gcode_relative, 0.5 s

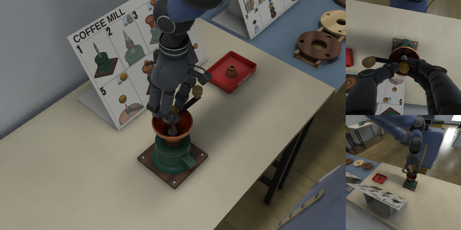R 503 26 209, 0 0 -100, -13 99 0, 15, tips 0 -20 176, 15 16 177, -15 18 178. Camera 103 434 873, 45 -45 -77, -71 -70 0

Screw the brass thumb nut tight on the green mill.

G91 G1 X-0.8 Y1.3 Z0.1 A0.0 B0.5 C-37.2 S0.4
